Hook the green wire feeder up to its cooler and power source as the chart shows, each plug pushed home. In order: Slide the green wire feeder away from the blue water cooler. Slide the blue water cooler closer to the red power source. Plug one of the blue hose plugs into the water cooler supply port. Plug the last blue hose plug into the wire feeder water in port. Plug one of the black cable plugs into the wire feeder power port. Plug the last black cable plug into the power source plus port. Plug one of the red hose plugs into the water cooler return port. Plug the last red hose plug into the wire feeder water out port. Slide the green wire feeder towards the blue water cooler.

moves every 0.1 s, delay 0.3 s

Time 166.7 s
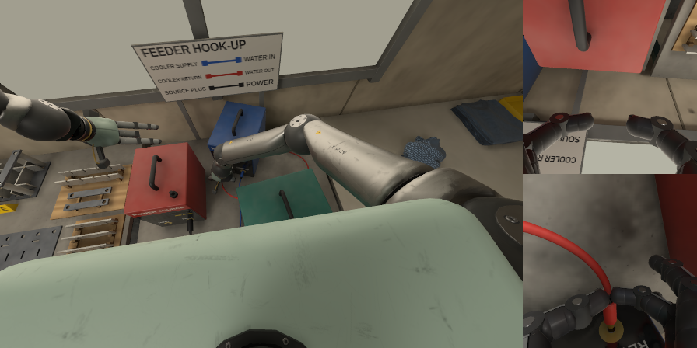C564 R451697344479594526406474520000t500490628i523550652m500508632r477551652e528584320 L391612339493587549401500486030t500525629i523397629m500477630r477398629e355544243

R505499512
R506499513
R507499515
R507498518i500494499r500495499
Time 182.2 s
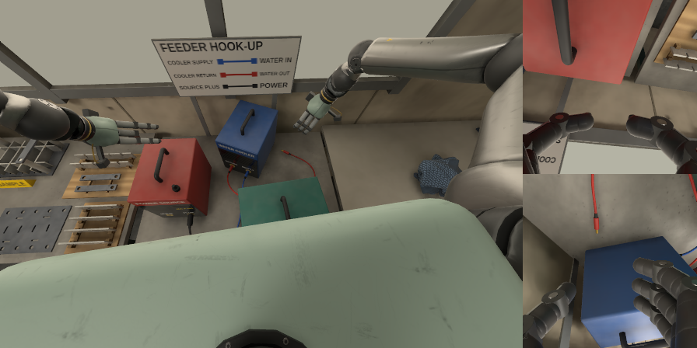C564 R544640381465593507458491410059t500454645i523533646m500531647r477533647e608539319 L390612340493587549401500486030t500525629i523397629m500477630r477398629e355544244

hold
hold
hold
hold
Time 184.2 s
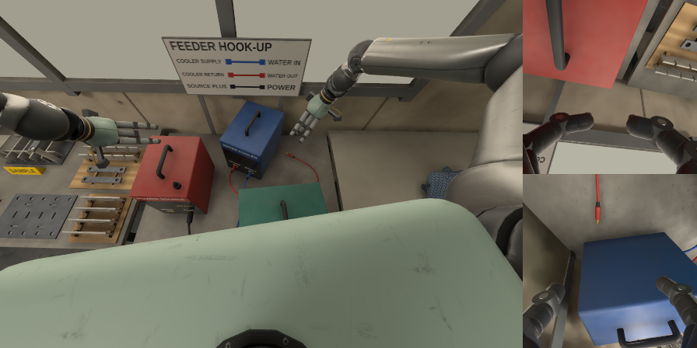C564 R544640381465593507458491410100t500441645i523599632m500559647r477599632e608539318 L390612339493587549401500486030t500525629i523397629m500477630r477398629e355544243

hold
Rt500498500
R501503498t500502500m500497500
R502513498500501500500t500506500m500493500
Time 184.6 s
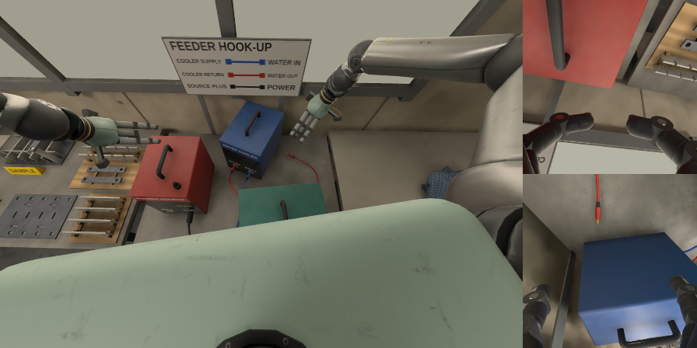C564 R544640381465593507458491410126t500426645i523603629m500572647r477602629e608539318 L390612339493587549401500486030t500525629i523397629m500477630r477398629e355544243

R503524497500502499500t500509500m500491500
R502534497500503499500t500510499m500490499
R503541497500504499500t500509499m500490499
R504543496500504499500t500508499m500490499
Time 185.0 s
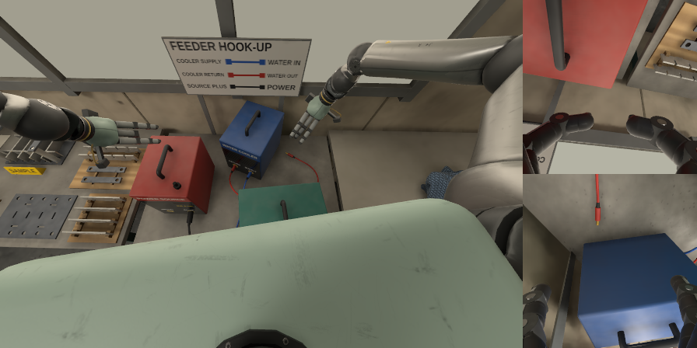C564 R545643381465593507457491410125t500428646i523602629m500571647r477602629e607541319 L390612339493587549401500486030t500525629i523397629m500477630r477398629e355544243

R503545495500504499500t500507500m500490500
R504547495501504499500t500506500m500489500e488526505
R504547496501504499500t500506500m500488500e486525504
R504546496500504498500t500507500m500488495
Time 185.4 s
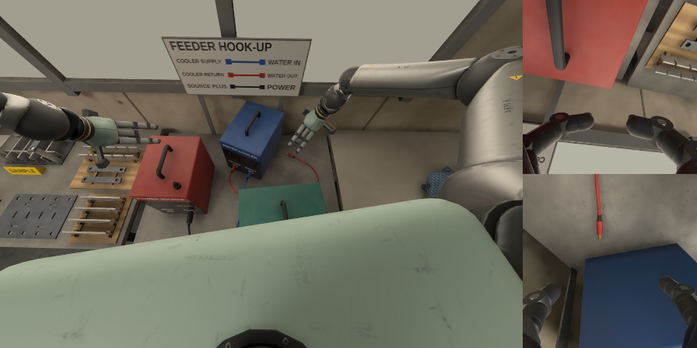C564 R546659380467594508452491412102t500439645i523602629m500558646r477602629e605550320 L390612339493587549401500486030t500525629i523397629m500477630r477398629e355544243

R503545496500504498500t500508500m500488491
R502539497501504499500t500509500m500489487
R502532498501503499500t500509498m500490488
R502523498500502500500t500509495m500490492
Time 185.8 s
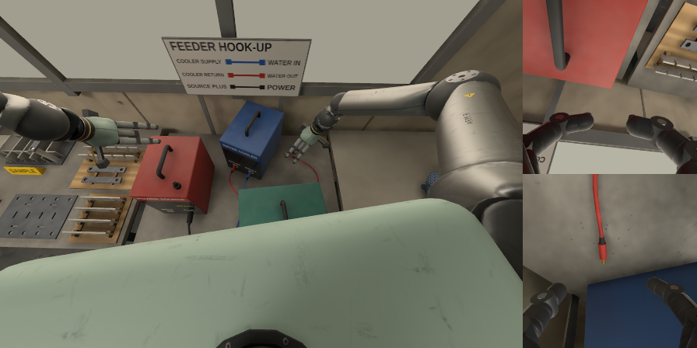C564 R547680378470595510447492415082t500445645i523602629m500545646r477602629e599561322 L390612339493587549401500486030t500525629i523397629m500477630r477398629e355544243

R501515498500501500500t500509491m500489496
R501507499t500509489m500490499
Rt500510488m500495500
Rt500510491m500495500
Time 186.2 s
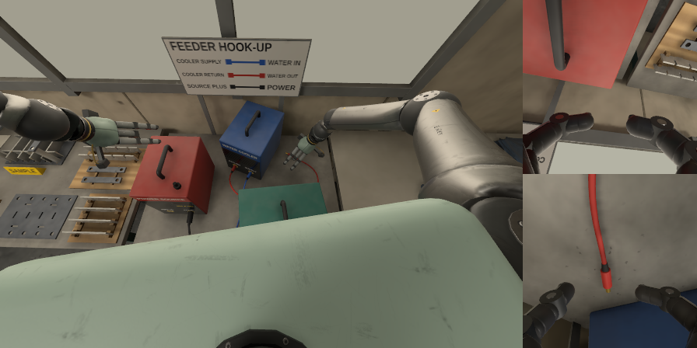C564 R548695378471595511443492418058t500455644i523602629m500531632r477602629e594572322 L390612339493587549401500486030t500525629i523397629m500477630r477398629e355544243

Rt500509495m500496500
Rt500507498
Rt500506500
Rt500507500
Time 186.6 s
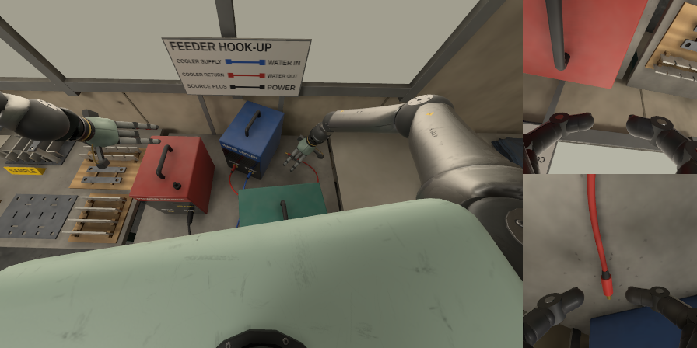C564 R548697378472595511443493418037t500467631i523602629m500522631r477602629e593573322 L390612339493587549401500486030t500525629i523397629m500477630r477398629e355544243

R501498500
hold
R501499499t500499500m500499500
Rt500502499i500498502m500492497r500498502
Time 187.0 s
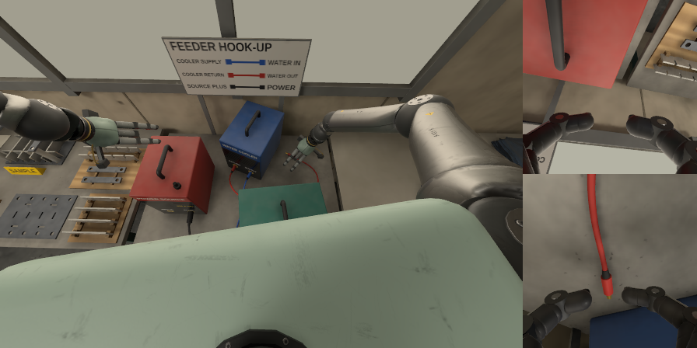C564 R548697378472595511443493418026t500474629i523602629m500519631r477602629e593573322 L390612339493587549401500486030t500525629i523397629m500477630r477398629e355544243

Rt500501500i500500499m500499500r500501500
R499503500m500499500
R497508501t500502500m500504501
R495513502i500502498m500503501
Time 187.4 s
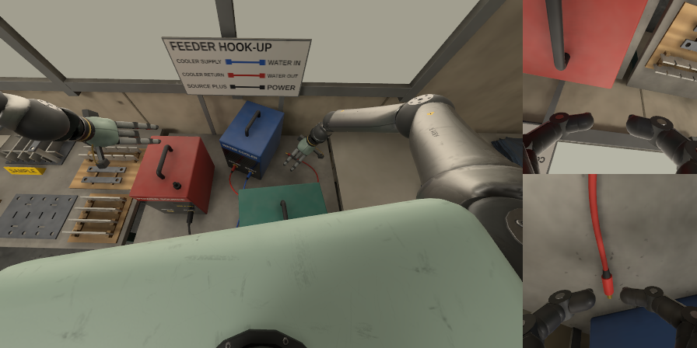C564 R548697378472595511443493418020t500477629i523602630m500515630r477602630e593573322 L390612339493587549401500486030t500525629i523397629m500477630r477398629e355544243

R494515503i500502498
R495515502t500501500r500502498
R497513501501499500500
R498511501i500502498
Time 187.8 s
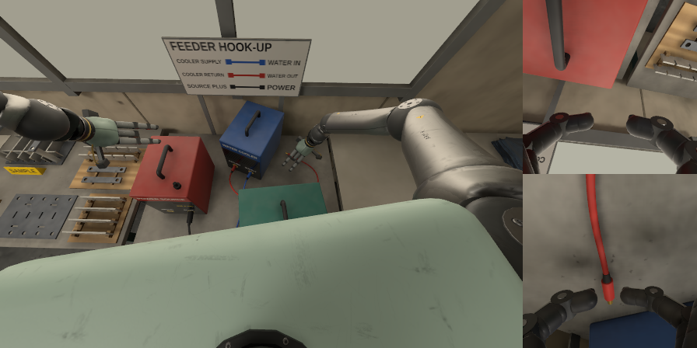C564 R547701379472595511443493418021t500479629i523599633m500518630r477601631e590576322 L390612339493587549401500486030t500525629i523397629m500477630r477398629e355544243

R500509500
R500506499
R500505499i500503498
R500503499i500504497
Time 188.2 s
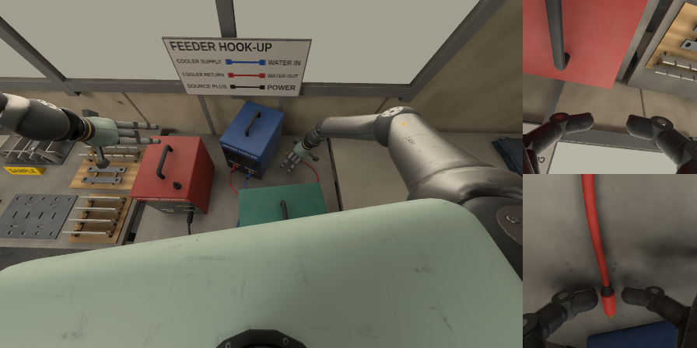C564 R545707380471595511444493417021t500480629i523597634m500518631r477601631e584581322 L390612339493587549401500486030t500525629i523397629m500477630r477398629e355544243

Ri500504497
R500502498t500499501i500503497
Ri500504496
Rt500499502i500502498m500499500r500502498
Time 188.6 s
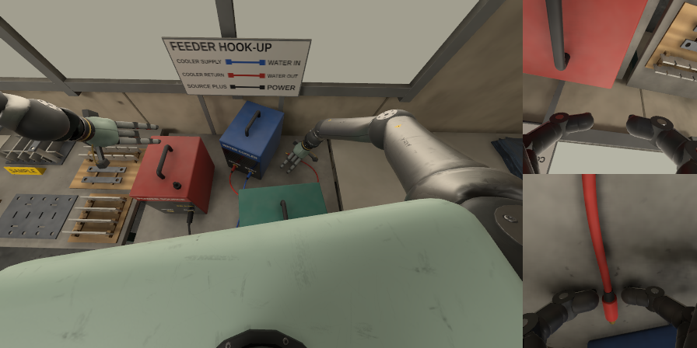C564 R545709381471595512444493417020t500481628i523600632m500518631r477601631e582583322 L390612339493587549401500486030t500525629i523397629m500477630r477398629e355544243

Rt500503502m500496500
R500502498499500500500m500495500
Rt500504501m500495500r500502498
Rt500503501m500495500
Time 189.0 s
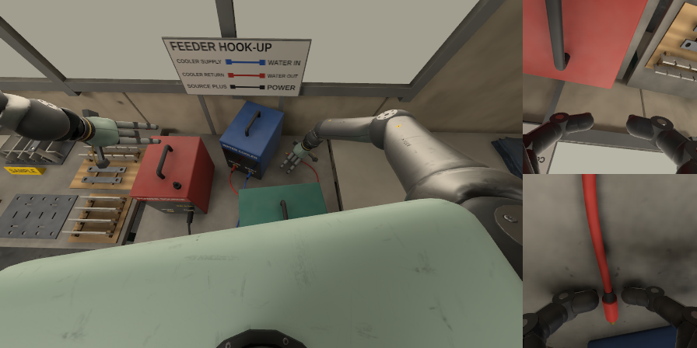C564 R545709381472595512444494417020t500481628i523603629m500518631r477601631e582583322 L390612339493587549401500486030t500525629i523397629m500477630r477398629e355544243

Rt500502501m500495500
Rt500502501m500495500
Rt500502501m500495500
Rt500502499i500498501m500493496r500502498
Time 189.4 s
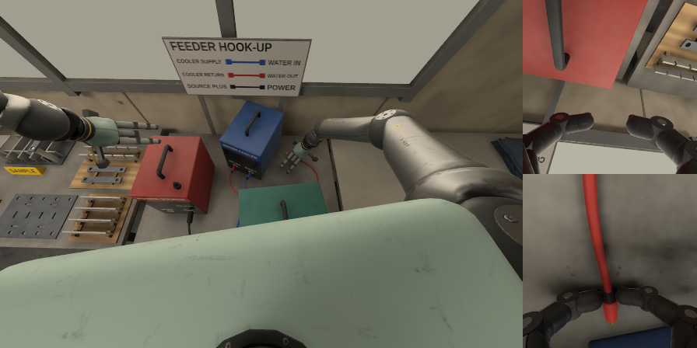C564 R545709381472595512444494418010t500485628i523603629m500512631r477600631e581584322 L390612339493587549401500486030t500525629i523397629m500477630r477398629e355544243

Rt500510494i500494505m500483488r500499501
Rt500516489i500494505m500475478r500496503
Rt500517489i500494505m500475479r500494505
Rt500517490i500494505m500474480r500493505
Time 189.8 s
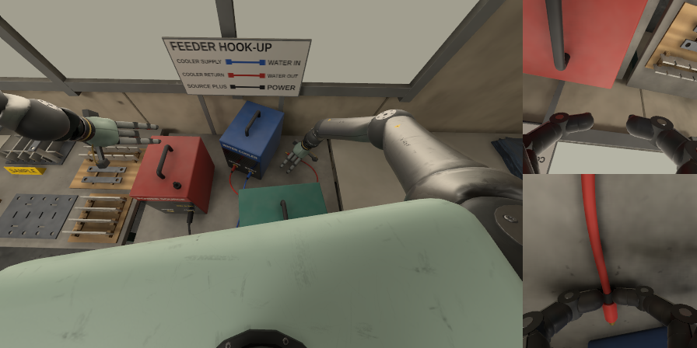C564 R545709381472595512444494418007t500485628i523601630m500509631r477600632e581583322 L390612339493587549401500486030t500525629i523397629m500477630r477398629e355544243

Ri500494505r500494505
Rt500517490i500494505r500494504
Ri500494505m500474480r500494504
R501501498
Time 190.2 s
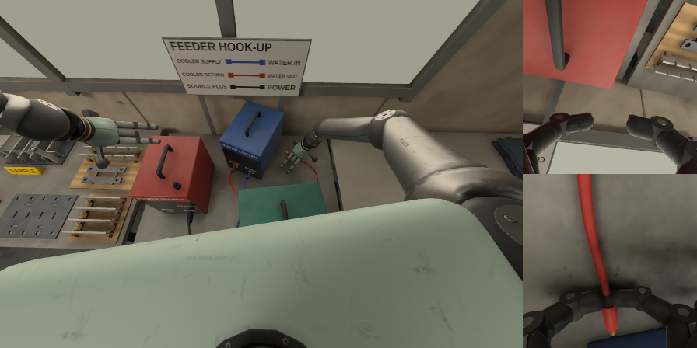C564 R545709380472595511444493418003t500487627i523599632m500507628r477593637e581584322 L390612339493587549401500486030t500525629i523397629m500477630r477398629e355544243

R501498498t500518489i500494505m500473479r500496503
R501495498i500493505
R501489499i500492506r500499501
R501483499r500502499
